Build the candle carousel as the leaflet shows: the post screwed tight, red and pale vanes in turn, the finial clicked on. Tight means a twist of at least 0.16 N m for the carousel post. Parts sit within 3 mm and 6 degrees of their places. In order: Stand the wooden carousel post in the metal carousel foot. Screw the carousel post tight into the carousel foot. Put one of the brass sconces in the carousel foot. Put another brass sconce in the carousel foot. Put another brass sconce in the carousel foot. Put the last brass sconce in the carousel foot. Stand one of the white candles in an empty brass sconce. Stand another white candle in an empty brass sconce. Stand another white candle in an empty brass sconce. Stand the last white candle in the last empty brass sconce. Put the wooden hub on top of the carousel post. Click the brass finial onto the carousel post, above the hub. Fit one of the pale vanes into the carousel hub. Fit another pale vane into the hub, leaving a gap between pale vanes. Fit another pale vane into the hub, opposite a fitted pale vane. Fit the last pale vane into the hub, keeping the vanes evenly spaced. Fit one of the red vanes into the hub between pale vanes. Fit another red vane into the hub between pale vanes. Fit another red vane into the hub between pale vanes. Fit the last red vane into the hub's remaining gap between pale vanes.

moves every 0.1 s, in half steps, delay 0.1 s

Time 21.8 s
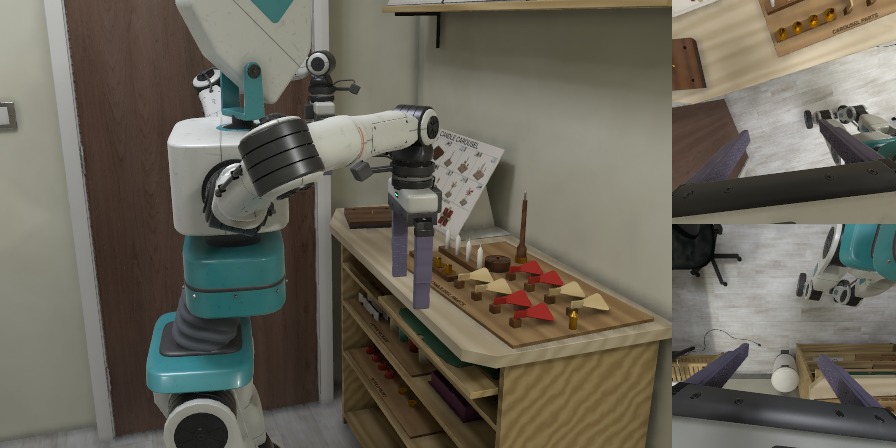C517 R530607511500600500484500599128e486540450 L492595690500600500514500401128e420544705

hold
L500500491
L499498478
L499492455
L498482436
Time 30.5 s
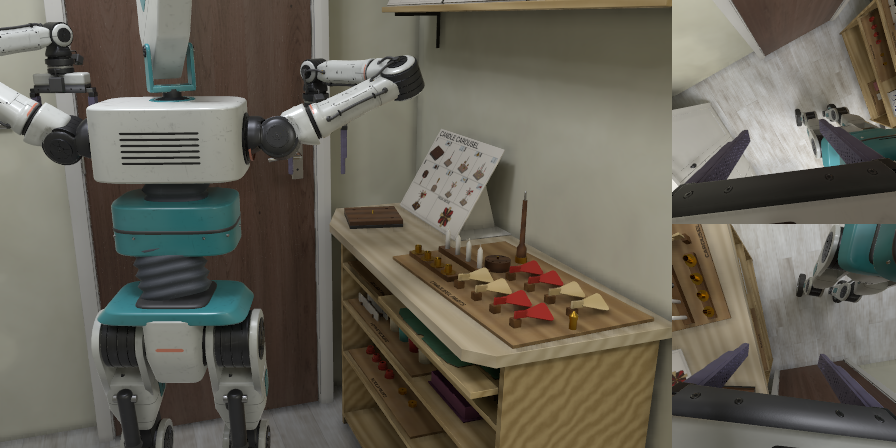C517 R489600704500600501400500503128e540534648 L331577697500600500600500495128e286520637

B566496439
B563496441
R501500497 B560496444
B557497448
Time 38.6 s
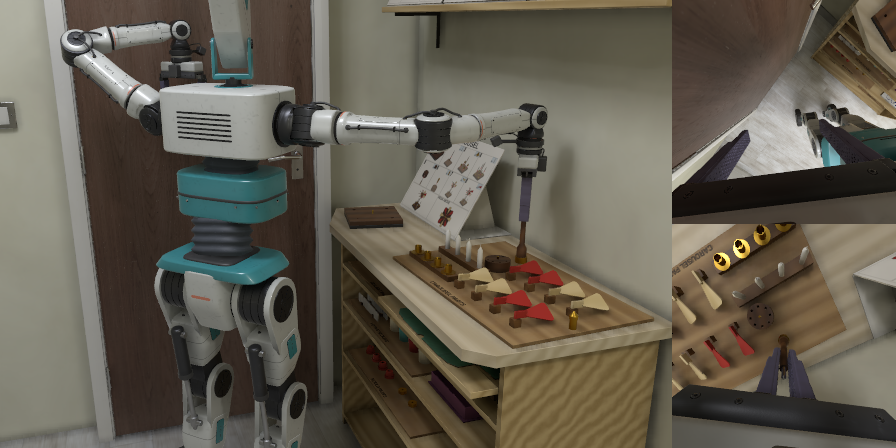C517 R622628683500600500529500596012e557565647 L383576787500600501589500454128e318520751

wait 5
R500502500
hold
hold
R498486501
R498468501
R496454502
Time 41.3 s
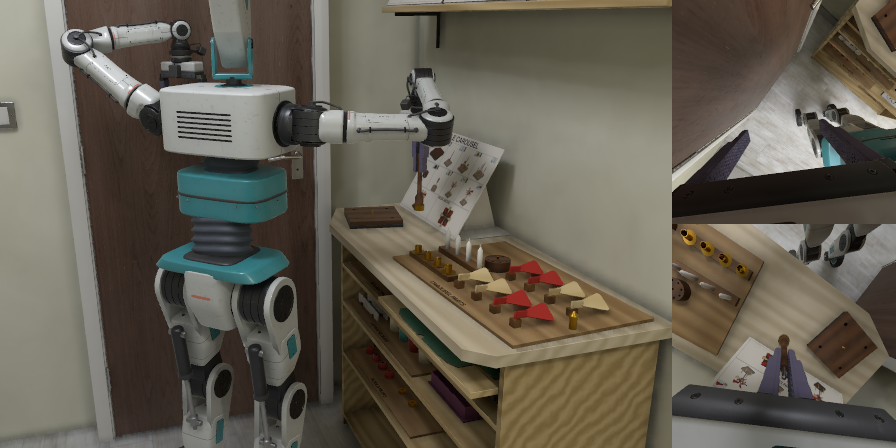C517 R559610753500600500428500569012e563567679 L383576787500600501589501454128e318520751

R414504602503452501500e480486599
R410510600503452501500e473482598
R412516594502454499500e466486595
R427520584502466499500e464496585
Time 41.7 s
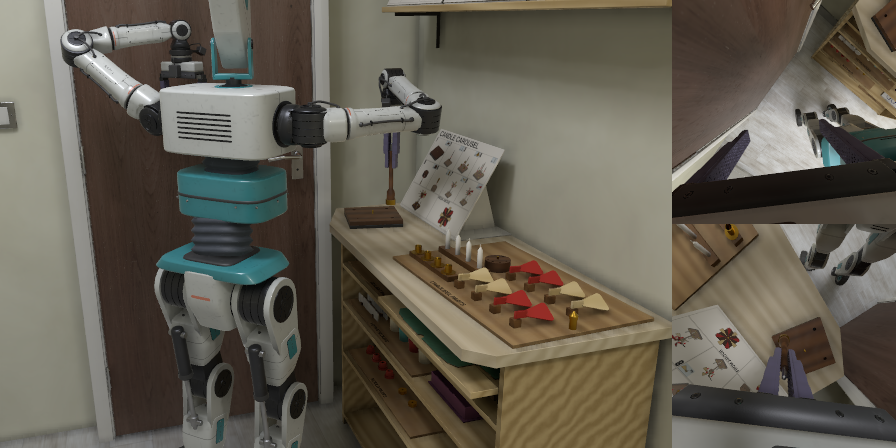C517 R539612775499600500407500538012e558563702 L383576787500600501589501454128e318520751

R443524571503478501500
R464522546501490502500
R481520524
R493512508502500499500
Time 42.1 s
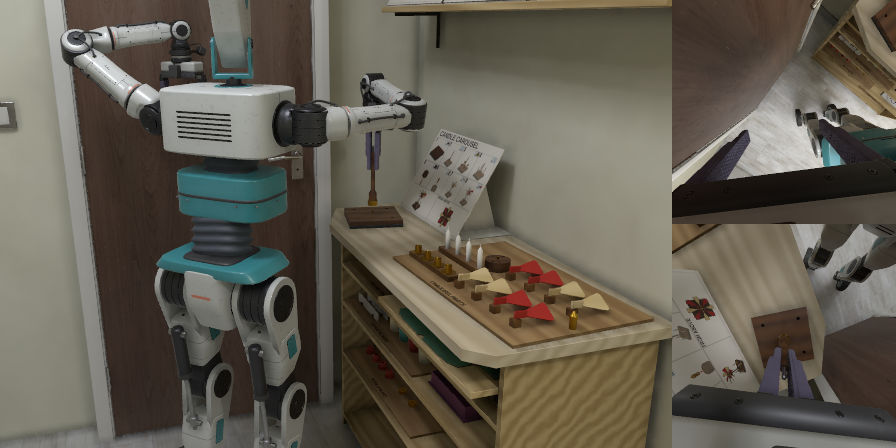C517 R528617788499600500403499524012e551563718 L383576787500600501589500454128e318520751

hold
hold
hold
R500502500
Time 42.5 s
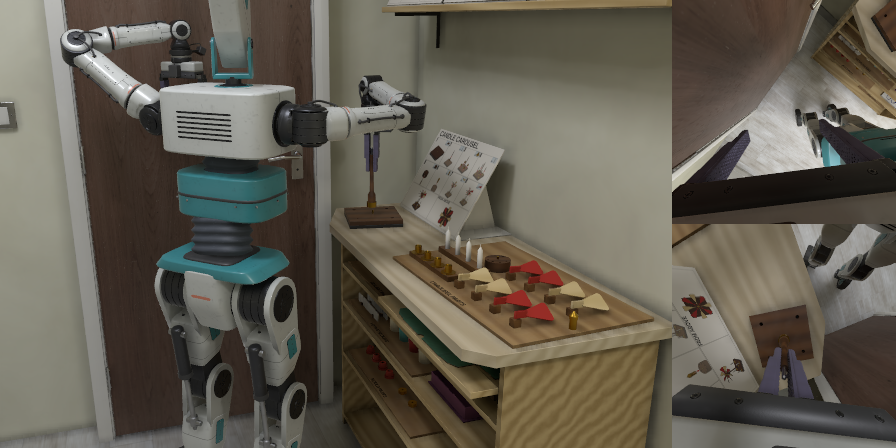C517 R528618789500600500403500524012e550564718 L383576787500600501589500454128e318520751

R502504499
R503508501
R504508503
R503508501
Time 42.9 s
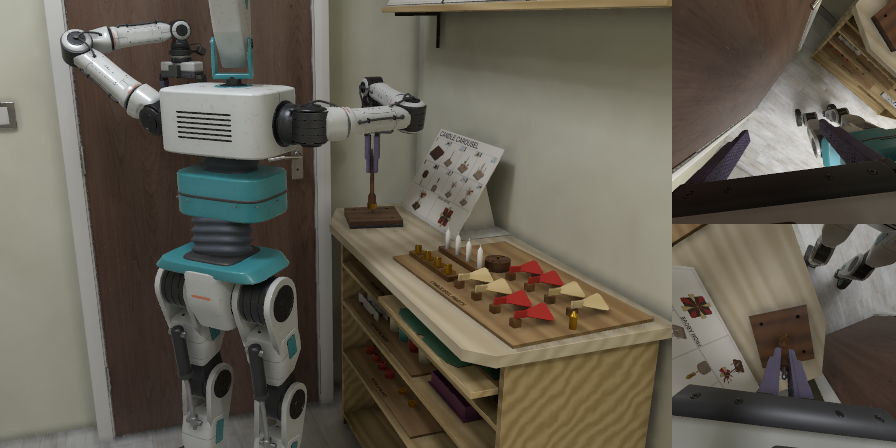C517 R528620789500600500403500524012e550564718 L383576787500600501589500454128e318520751

hold
R500502500
hold
R500500500498500501500
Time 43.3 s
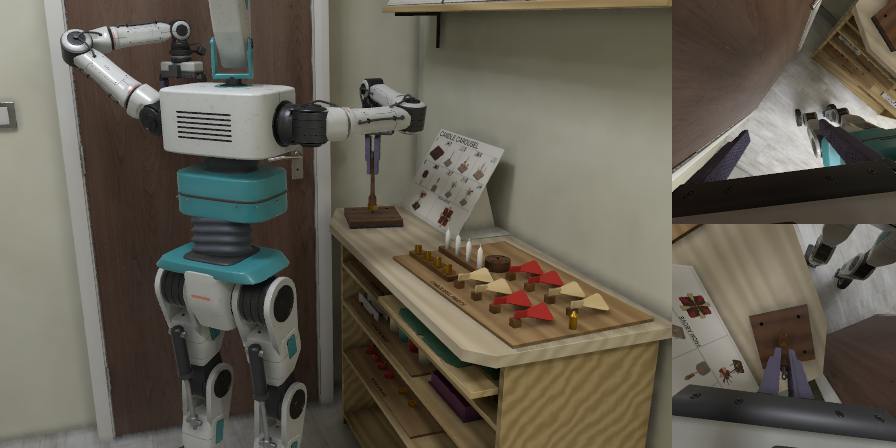C517 R528621789500600500403500524012e550565718 L383576787500600501589500454128e318520751

hold
hold
hold
R501498502502500499500
R501500502
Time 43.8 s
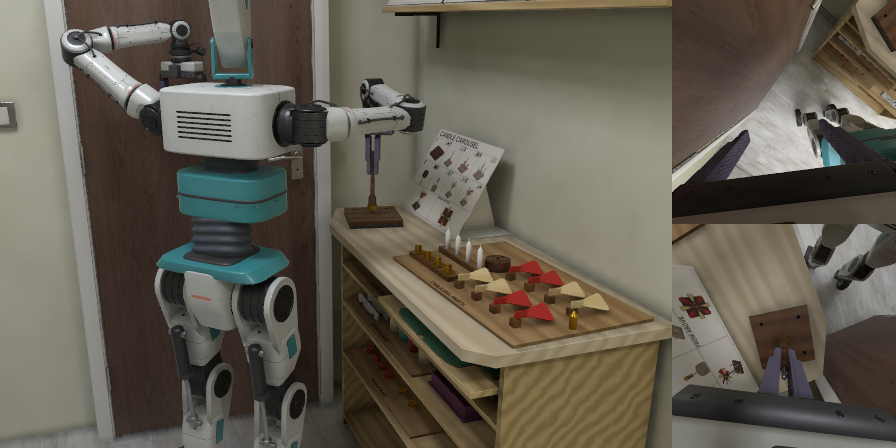C517 R528621789499600500403500524012e550565719 L383576787500600501589500454128e318520751

R503502501
R502506499
R500510500
R500512500
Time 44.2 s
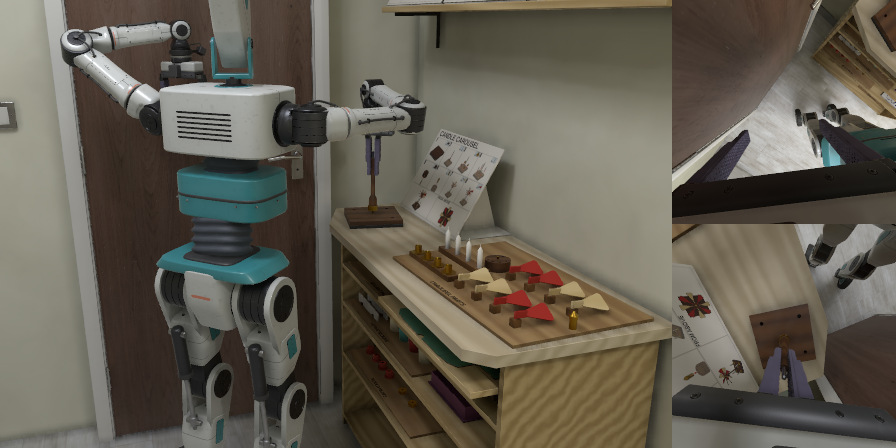C517 R529622789500600500403500524012e550565718 L383576787500600501589500454128e318520751

R500510500
R500506500
hold
hold
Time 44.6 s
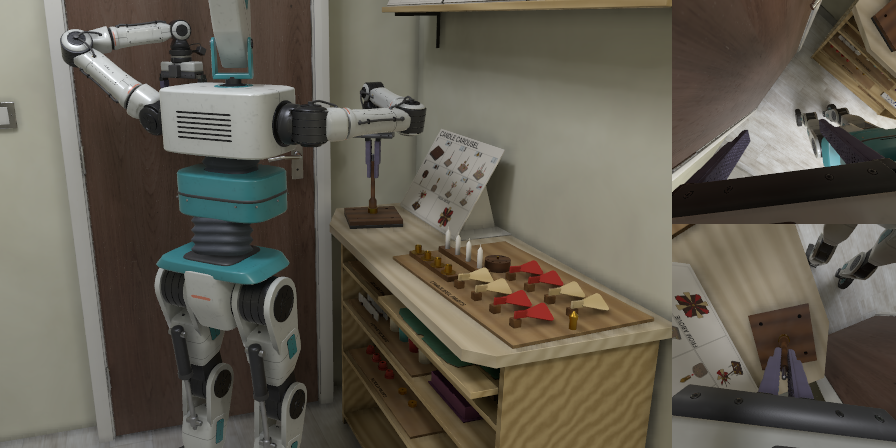C517 R529623789500600500403500524012e550566718 L383576787500600501589500454128e318520751

R499500498500524500500
R499500498500550500500
R500500500500576500500
R500500500500594500500
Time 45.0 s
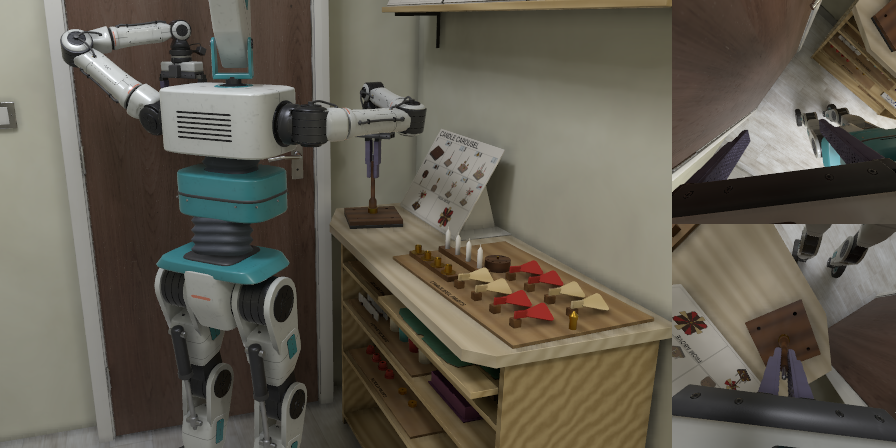C517 R528623789500600500412500548012e550566718 L383576787500600501589500454128e318520751

R500500500500600500500
R500500500500602500500
R500500500500604500500
R500500500500604500500
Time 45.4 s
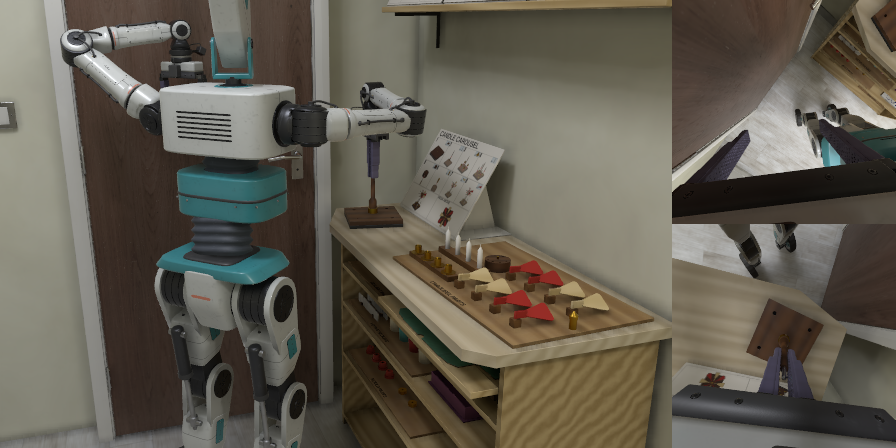C517 R528623790500600500480500598012e550567718 L383576787500600501589500454128e318520751

R500500500500602500500
R500500500500602500500
R500500500500604500500
R500500500500604500500
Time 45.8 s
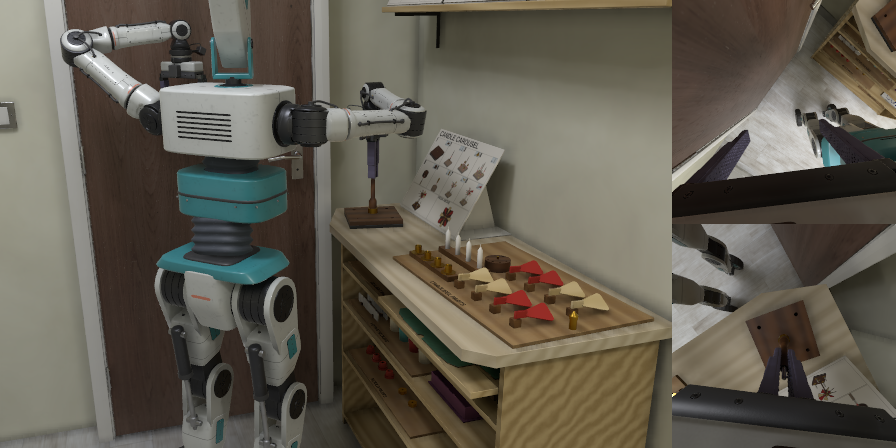C517 R529623791500600500547500588012e550568718 L383576787500600501589500454128e318520751

R500500500500602500500
R500500500500602500500
R500500500500604500500
R501500502500604500500
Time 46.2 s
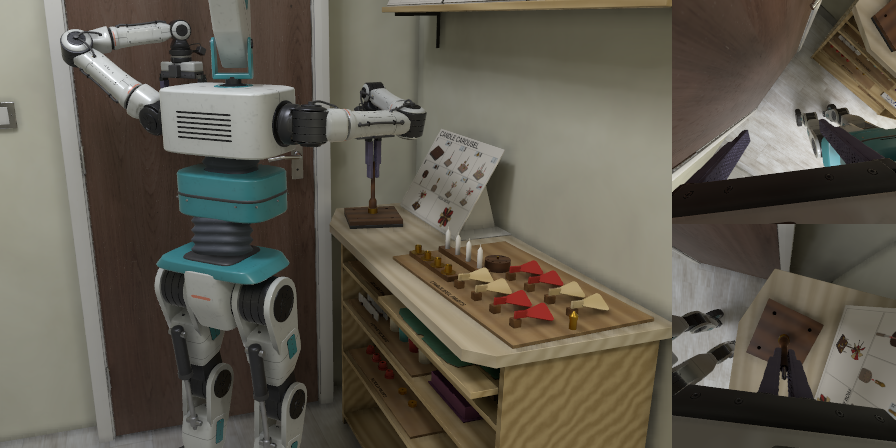C517 R530624791500600500596500529012e550568718 L383576787500600501589500454128e318520751

R501500502500602500500
R500500500502602499500
R500500500500604500500
R501500502500604500500e500496500
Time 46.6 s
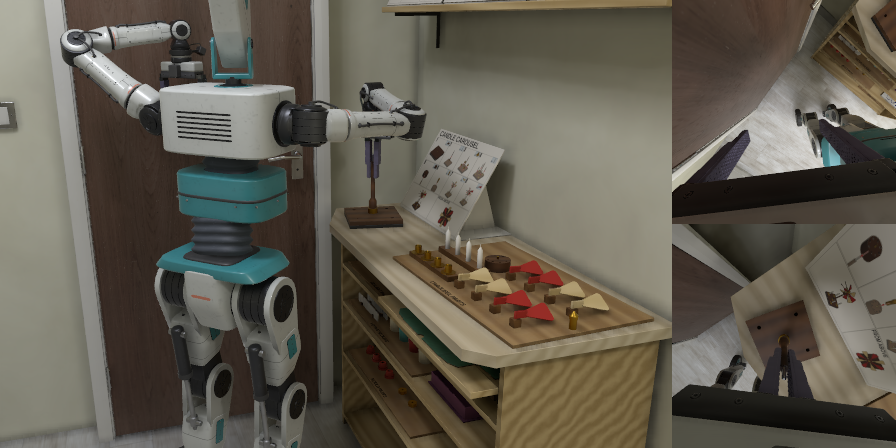C517 R530624790500600500583500445012e550570719 L383576787500600501589500454128e318520751

R500500500500602500500
R500500500500602500500
R500500500500602500500
R500500500500604500500
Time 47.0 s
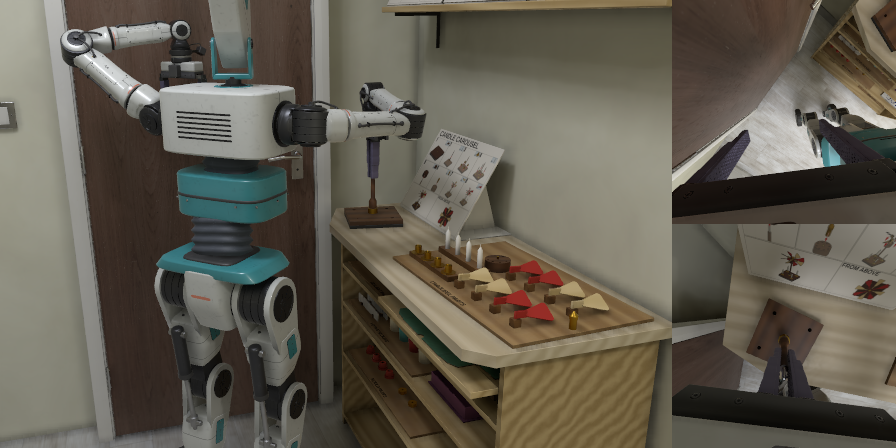C517 R530624789500600500530500405012e550569719 L383576787500600501589500454128e318520751

R500500500500604500500
R502500499500600500500
R502498499500582500500
R502500499500562500514
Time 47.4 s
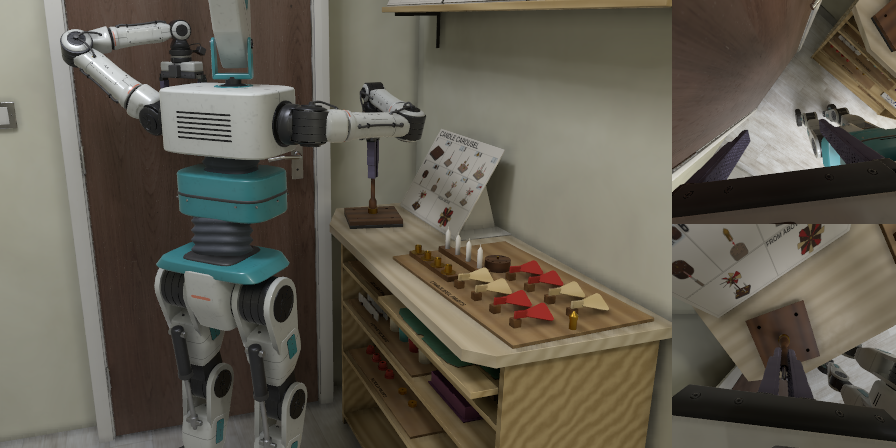C517 R530624789500600500456500410012e550570719 L383576787500600501589500454128e318520751

R502500499500534500512
R502500499500512500500
hold
R500500500
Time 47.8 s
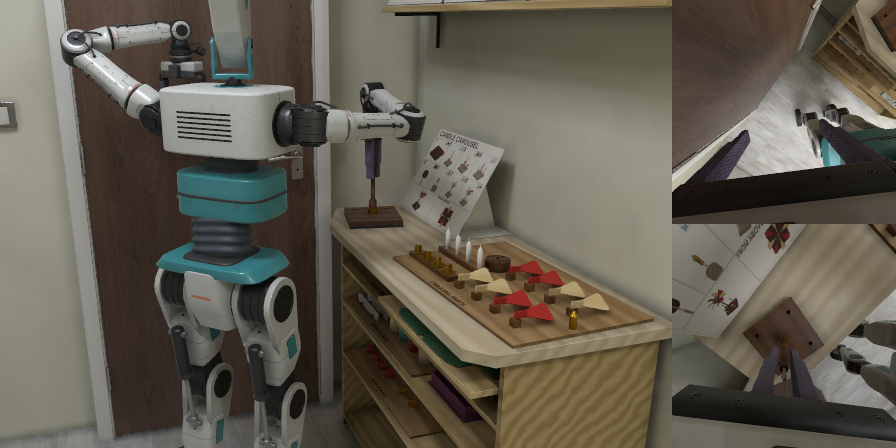C517 R530624789500600500437500422025e550571719 L383576787500600501589500454128e318520751

hold
R498500501500494500500
R500500500500474500500
R500500500500452500500
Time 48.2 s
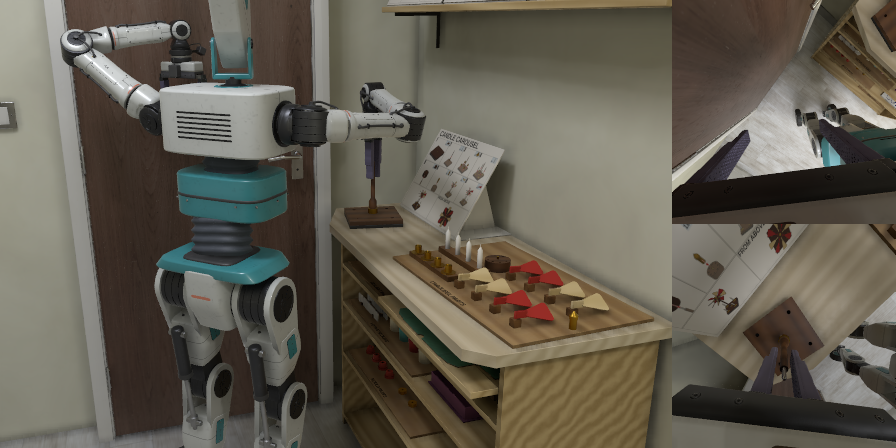C517 R530624789500600500444500417024e550571719 L383576787500600501589500454128e318520751

R500500500500426500500
R498500501500406500500
R500500500500400500500
R500498500500398500500
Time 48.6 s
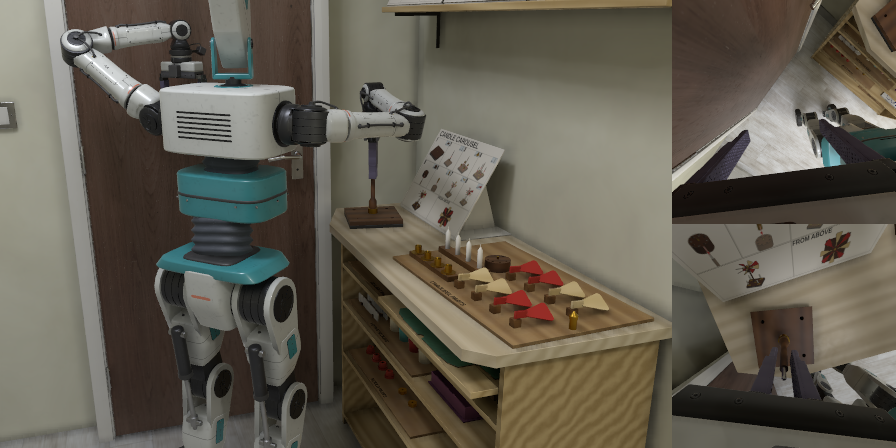C517 R530624789500600500496500400024e550570719 L383576787500600501589500454128e318520751

R500498500500398500500
R500500500502398499500
R500502500502398499500
R500502500500398500500
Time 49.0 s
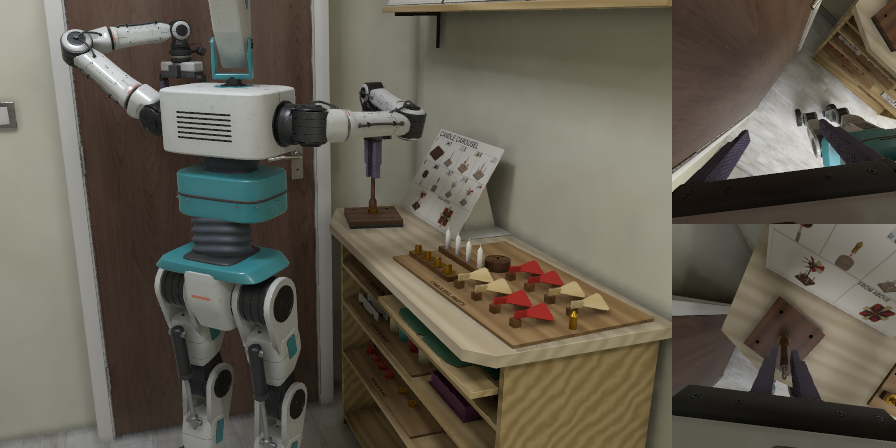C517 R530623790500600500568500426024e550569718 L383576787500600501589500454128e318520751

R500500500500398500500
R500500500500396500500
R500500500500396500500
R501500502500398500500
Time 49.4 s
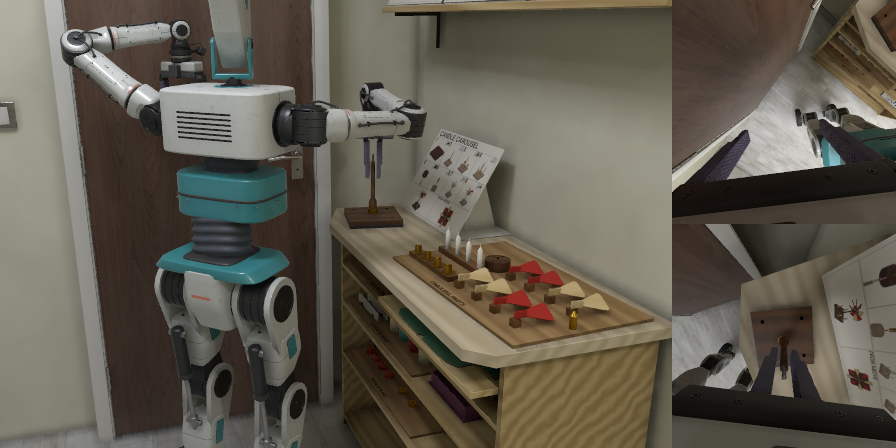C517 R530624791500600500600500506024e550569718 L383576787500600501589500454128e318520751

R500500500500398500500
R498500501500398500500
R500500500500398500500
R500500500500398500500
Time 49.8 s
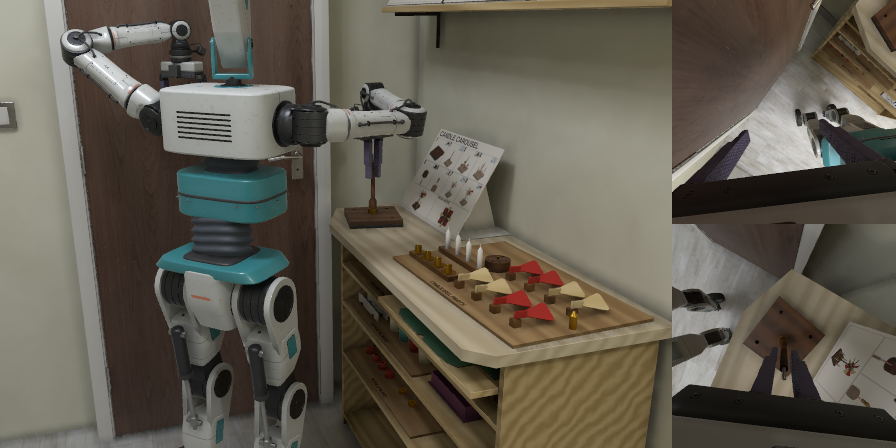C517 R529624791500600501567500574024e550568718 L383576787500600501589500454128e318520751

R500500500500398500500
R500500500500398500500
R500500500500398500500
R500498500500398500500
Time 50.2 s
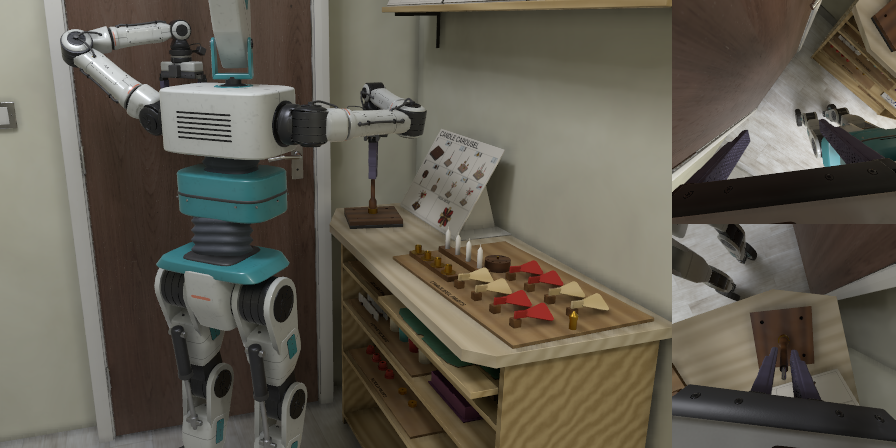C517 R528624790500600501495499600024e550568718 L383576787500600501589500454128e318520751

R500498500500396500500
R500500500500396500500
R500502500500398500500
R500500500500402500500
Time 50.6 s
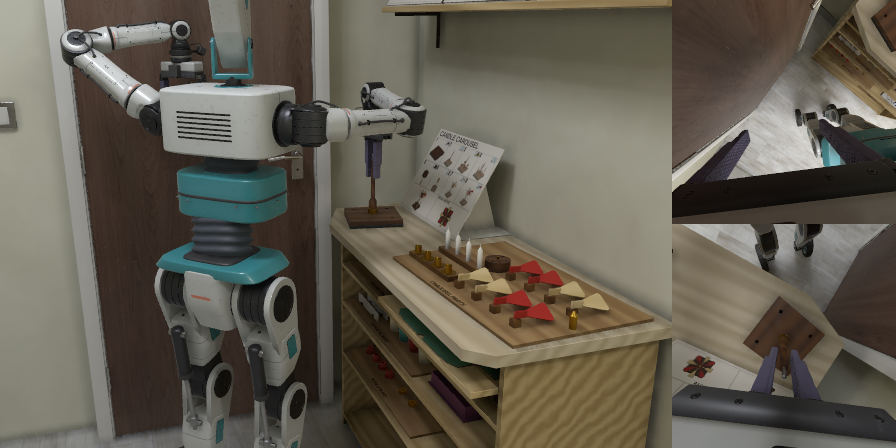C517 R528624790499600500433499574024e550567718 L383576787500600501589500454128e318520751

R499500498499418498500
R499500498499438498476
R500500500500466500500
hold
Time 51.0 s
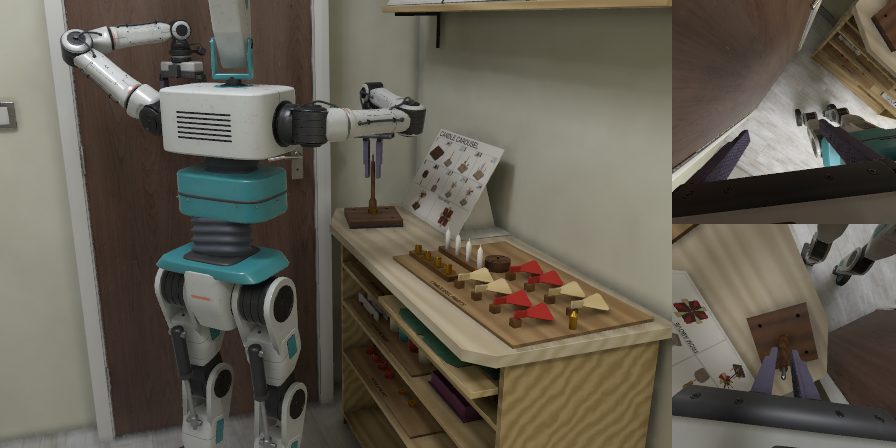C517 R528624789500600500404500527024e550567719 L383576787500600501589500454128e318520751

hold
hold
hold
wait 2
R500500500500524500500
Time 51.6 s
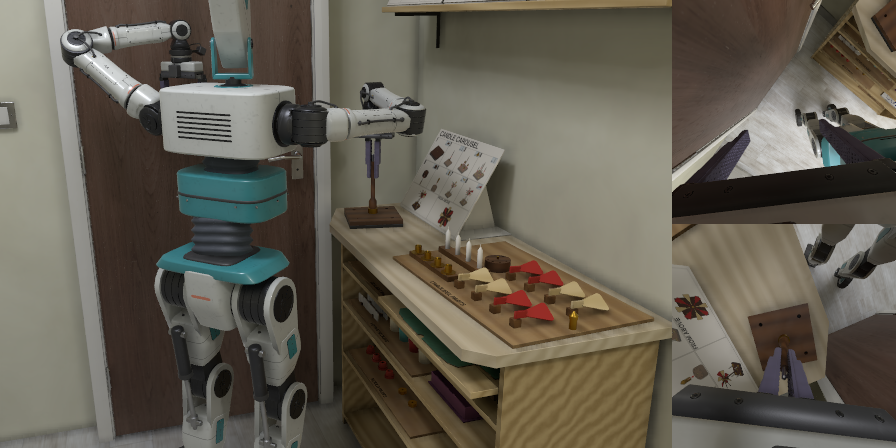C517 R529624789500600500403500526012e550567719 L383576787500600501589500454128e318520751

R499500498500550500500
R499500498500576500500
R500500500500594500500
R500500500500600500500
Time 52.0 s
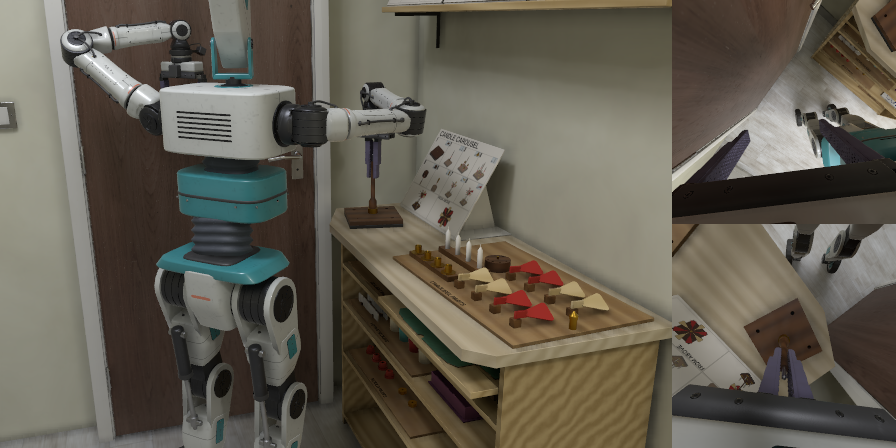C517 R528624789500600500418500557012e550567719 L383576787500600501589500454128e318520751

R500500500500602500500
R500500500500604500500
R500500500500604500500
R500500500500602500500
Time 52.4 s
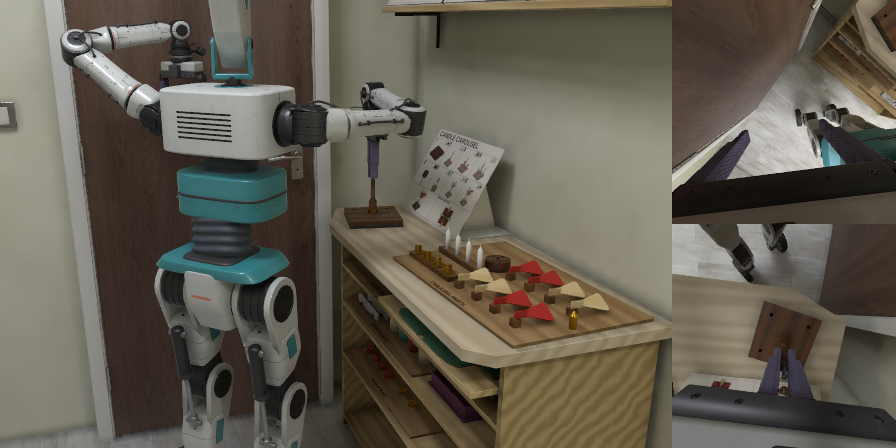C517 R528624790500600500482500598012e550568718 L383576787500600501589500454128e318520751

R500500500500602500500e501494497
R500500500500602500500
R500500500500604500500
R500500500500604500500
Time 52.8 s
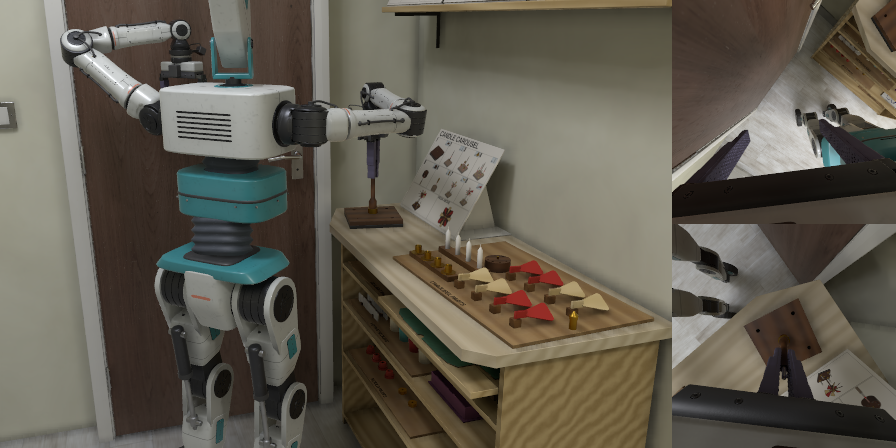C517 R529624791500600500556500583012e550567718 L383576787500600501589500454128e318520751

R500500500500602500500
R500500500500602500500
R500500500500604500500
R500500500500604500500
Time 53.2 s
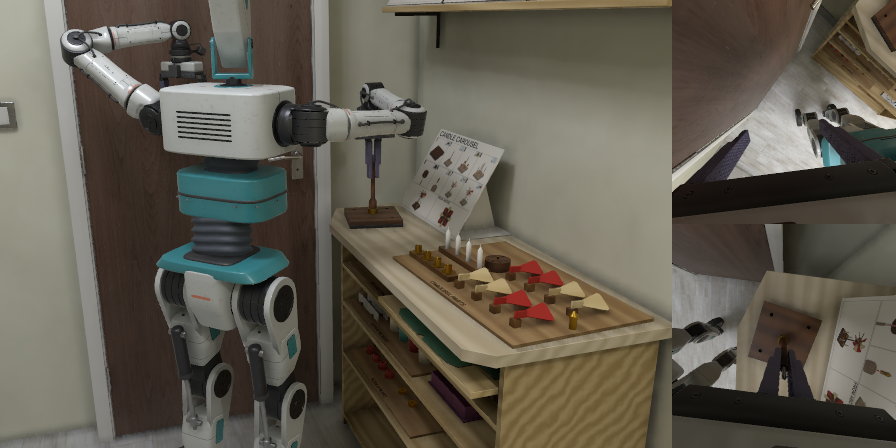C517 R530624791500600500598500518012e550568718 L383576787500600501589500454128e318520751

R500500500500602500500
R500500500500602500500
R500500500500602500500
R500498500500604500500
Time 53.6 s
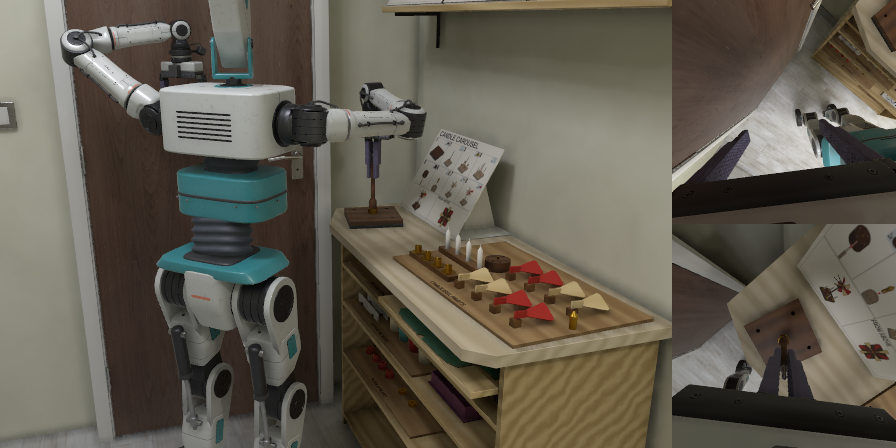C517 R530624790500600500583500444012e550569718 L383576787500600501589500454128e318520751

R500498500500604500500
R500498500500602500500
R500498500500602500500
R500498500500604500500
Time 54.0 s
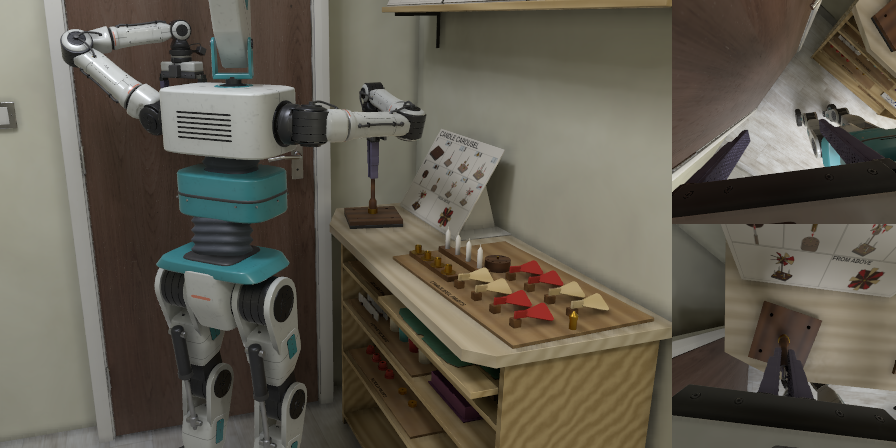C517 R530624789500600500519500402012e550570719 L383576787500600501589500454128e318520751

R500498500500600500500
R500498500500584500500
R500498500500562500514
R500498500500534500512
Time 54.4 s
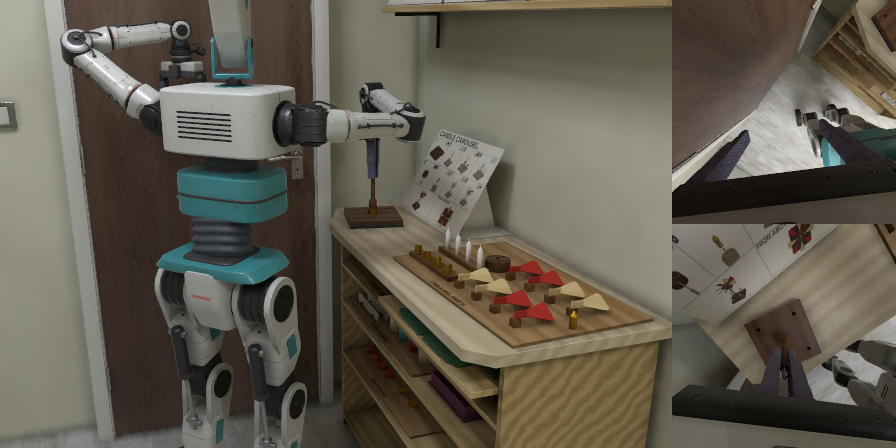C517 R530624789500600500449500414012e549571719 L383576787500600501589500454128e318520751

hold
hold
R500502500500496500500
R500502500500476500500
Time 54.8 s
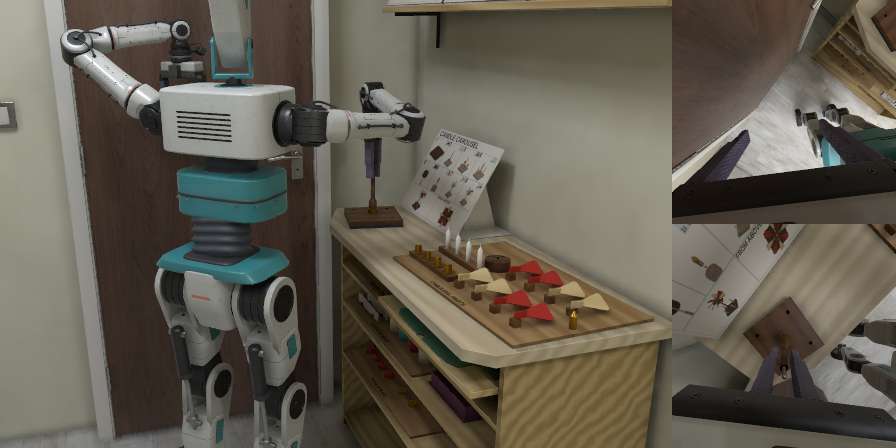C517 R530623789500600500436500423024e549571719 L383576787500600501589500454128e318520751

R499502498500450500500
R499500498500424500500
R500500500500406500500
R500500500500400500500
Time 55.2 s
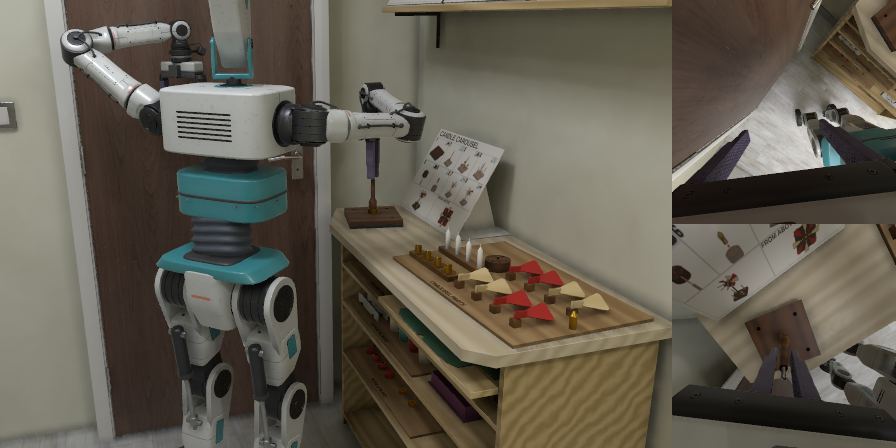C517 R530624789500600500467500406024e550571719 L383576787500600501589500454128e318520751

R500500500500398500500
R500498500500398500500
R500498500500398500500
R500500500500396500500
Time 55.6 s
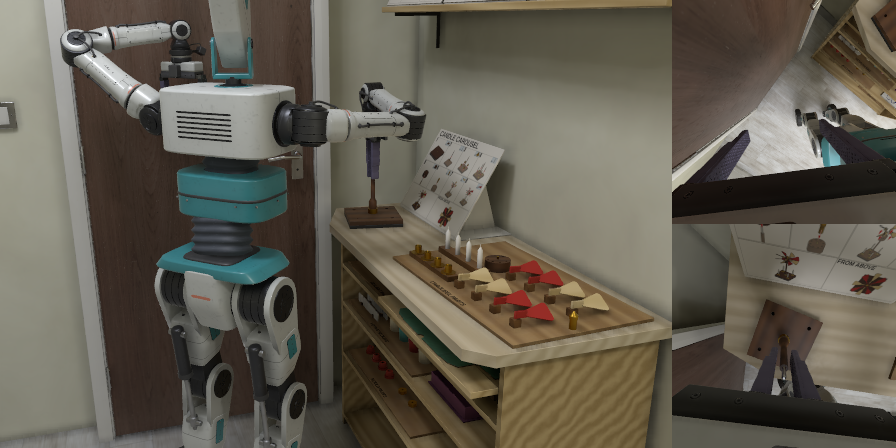C517 R530624790500600500542500409024e550570719 L383576787500600501589500454128e318520751

R500500500500396500500
R500500500500398500500
R501502502500398500500
R501502502500398500500
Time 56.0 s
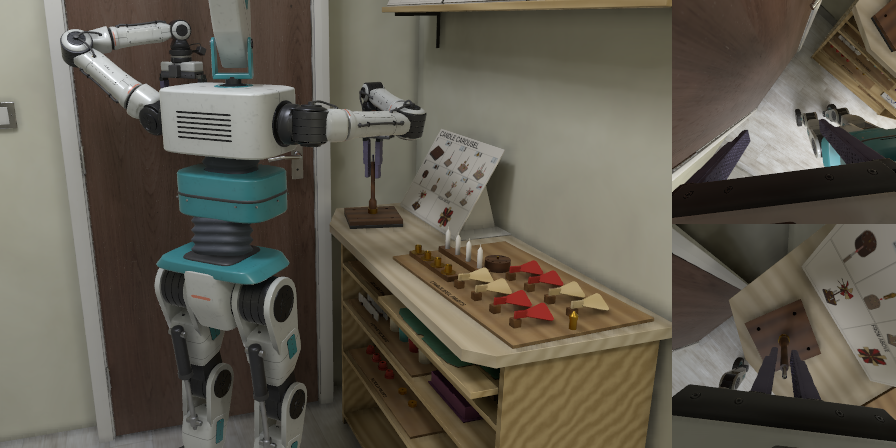C517 R530623790500600500594500466024e550569718 L383576787500600501589500454128e318520751

R500500500500398500500
R500498500500396500500
R500498500500396500500
R500500500500398500500
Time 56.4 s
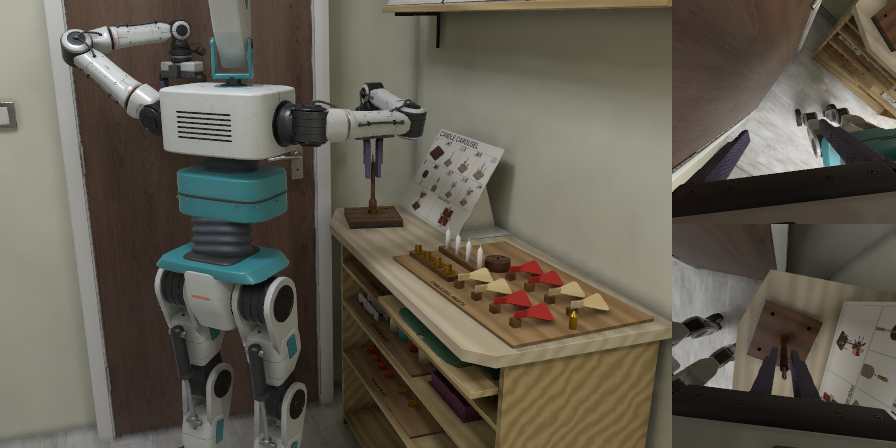C517 R529624791501600500590499543024e550568718 L383576787500600501589500454128e318520751

R500500500500398500500
R500500500500398500500
R500502500500398500500
R500502500500396500500
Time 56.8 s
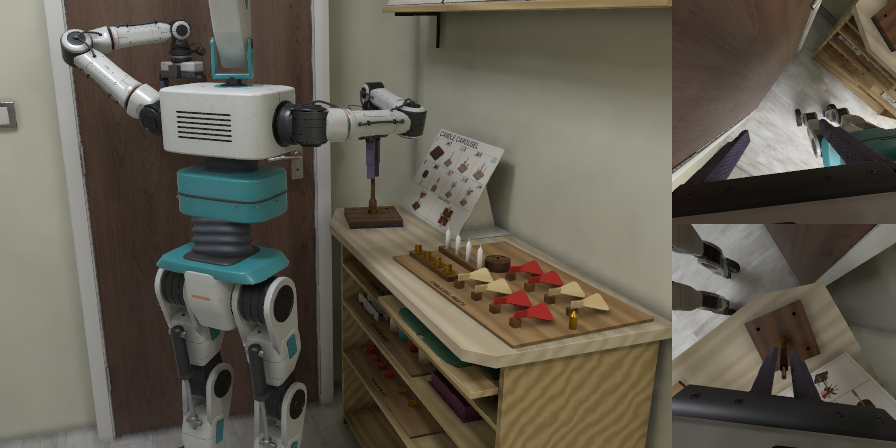C517 R529624791500600501525499597024e550568718 L383576787500600501589500454128e318520751

R500500500500396500500
R500498500500398500500
R500498500500398500500
R500500500499398498500
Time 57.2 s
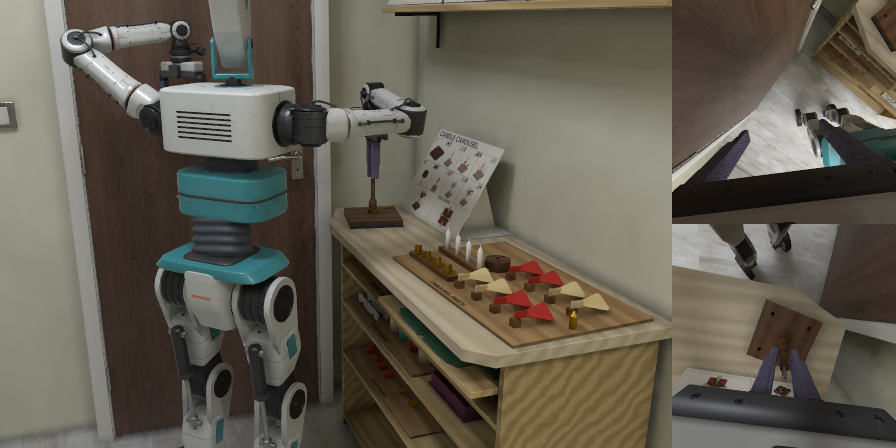C517 R528624790500600501457499590024e550567718 L383576787500600501589500454128e318520751

R500500500499400498500
R500500500500416500500
R500500500500438500476
R500500500500466500500
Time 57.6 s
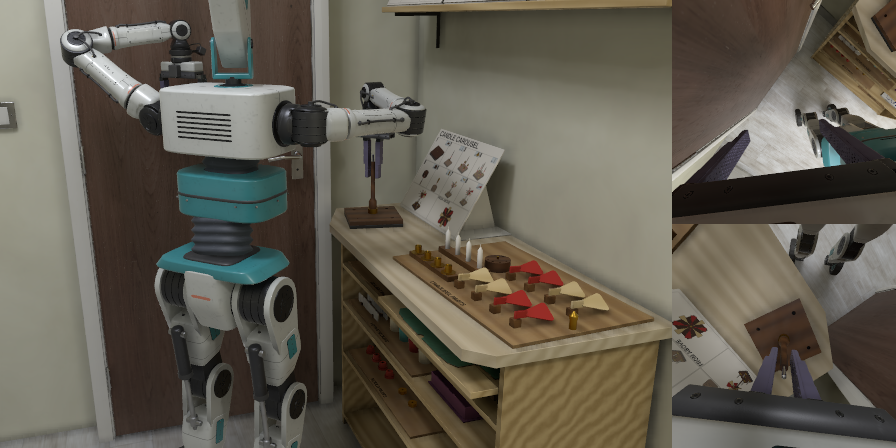C517 R528623789500600500408499540024e550567718 L383576787500600501589500454128e318520751

R500500500
hold
hold
hold
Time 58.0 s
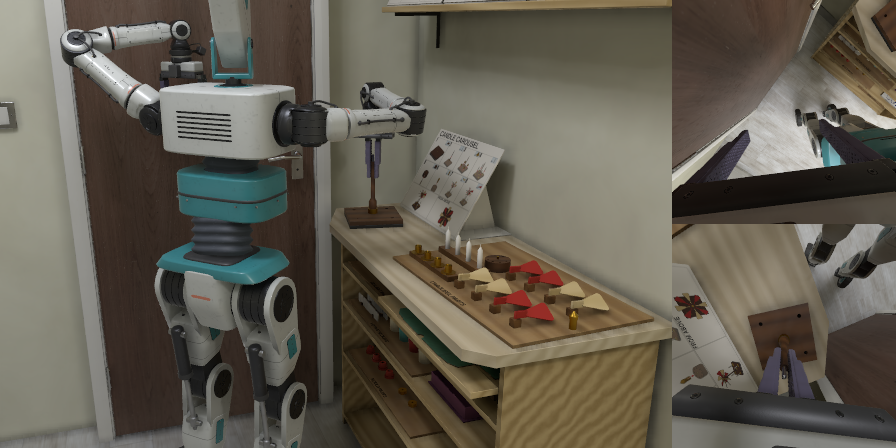C517 R529624789500600500403500525012e550567718 L383576787500600501589500454128e318520751

hold
hold
R500500500500524500500
R500500500500552500500
R500500500500576500500
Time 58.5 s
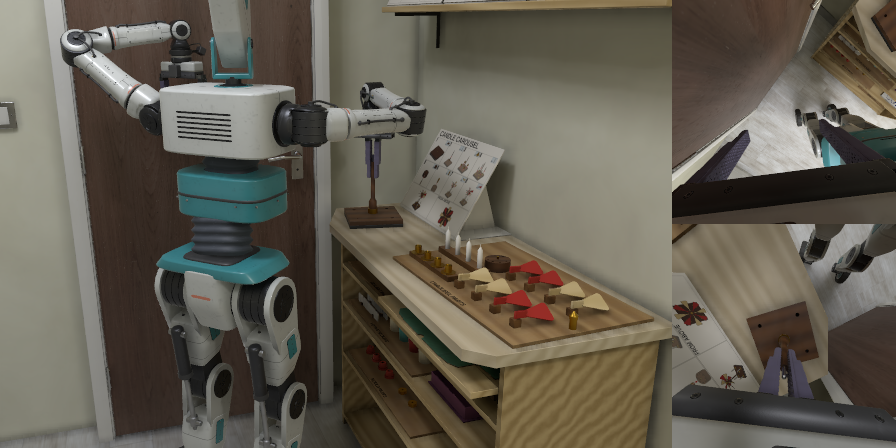C517 R528624789500600500410500543012e550567718 L383576787500600501589500454128e318520751

R500500500500594500500
R500500500500600500500
R499500498500602500500
R499500498500604500500
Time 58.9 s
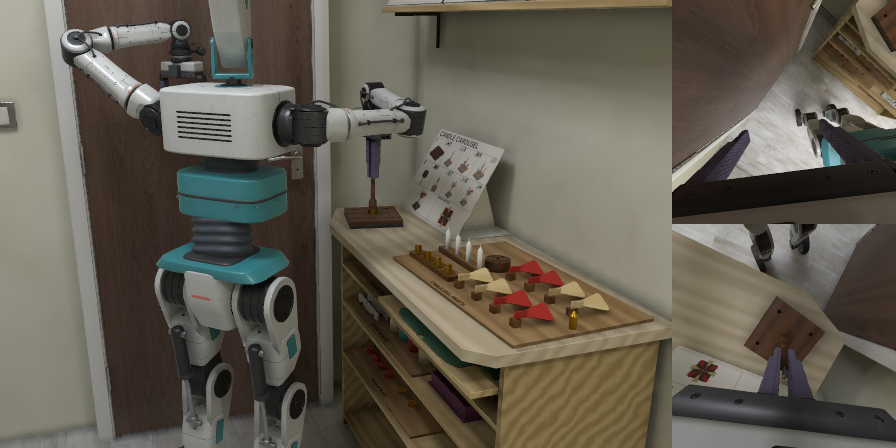C517 R528624790500600500454500589012e550567718 L383576787500600501589500454128e318520751

R500500500501604502500e501496497
R500500500501602502500
R500500500501602502500
R500502500501602502500
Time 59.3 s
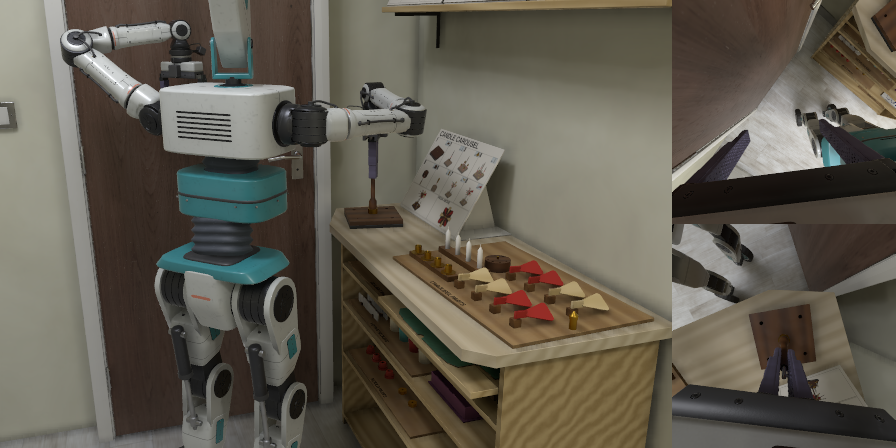C517 R529624791500600500539500592012e550567718 L383576787500600501589500454128e318520751

R500502500500604500500
R500502500500604500500
R500502500501602502500
R500502500500602500500
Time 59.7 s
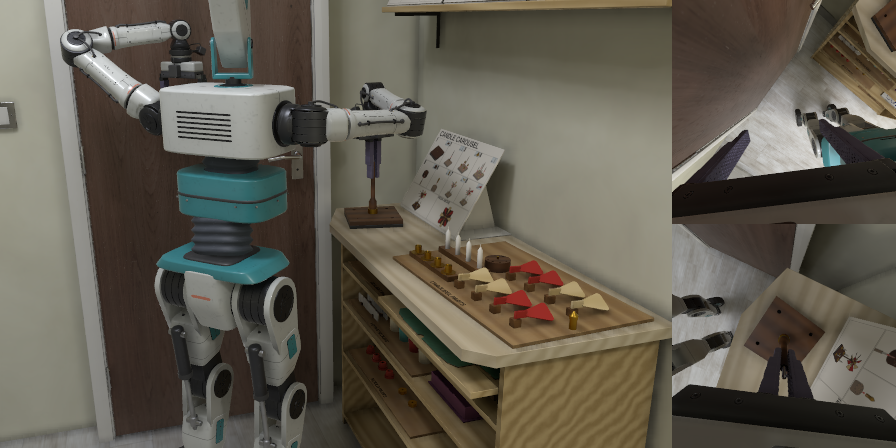C517 R530624791500600500593500537012e550568718 L383576787500600501589500454128e318520751

R501502502500604500500
R501500502502604499500
R500500500502602499500
R501500502502602499500
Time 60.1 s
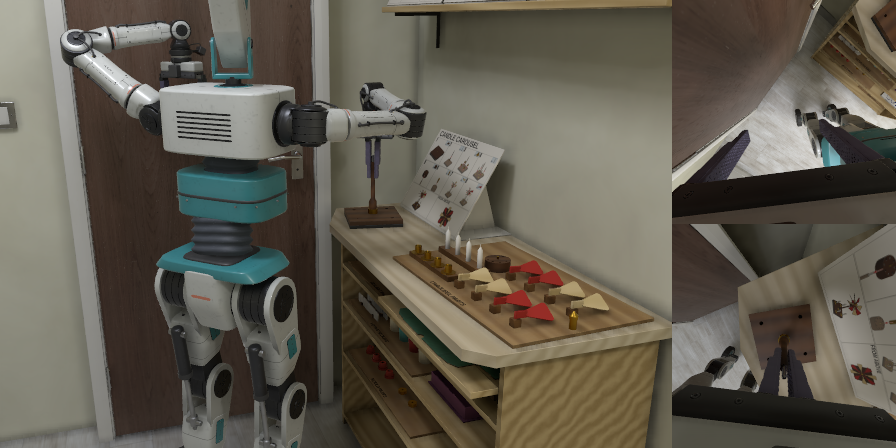C517 R530624790500600500595500470012e550569718 L383576787500600501589500454128e318520751

R501500502500604500500
R501500502502604499500
R501500502502602499500
R501500502500602500500
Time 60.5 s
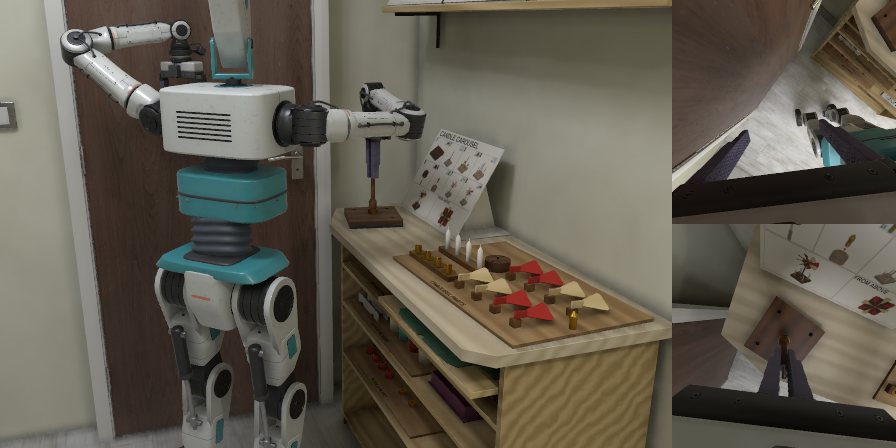C517 R530624790500600500546500411012e550570719 L383576787500600501589500454128e318520751

R501500502500604500500
R501500502500604500500
R500500500500600500500
R502500499500582500500
